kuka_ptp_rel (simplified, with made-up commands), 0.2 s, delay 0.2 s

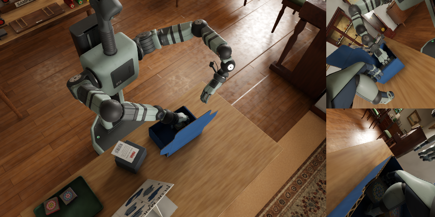R joints 116 7 51 97 16 -10 -75, 462 80 796, 6 -3 -100, 14 99 -2, 68, tips 13 -2 105, 18 79 105, 3 79 105, -11 80 102. L joints 116 53 72 81 68 -50 -138, 494 247 919, 0 -9 -100, -2 100 -9, 44, tips 13 -10 104, 18 -68 105, 4 -67 105, -11 -68 102. Torso joints 605. Base. Camera 873 -478 2017, -37 39 -84, 71 70 1

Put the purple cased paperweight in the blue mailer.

R: PTP_REL {A1 2.58, A2 1.15, A3 2.24, A4 0.74, A5 2.18, A6 -2.12, A7 1.07}
L: PTP_REL {A1 0.20, A2 0.03, A3 0.03, A4 0.06, A5 0.15, A6 -0.06, A7 0.04}
L: GRIP(44.2)
SET_torso({t1 -1.2})
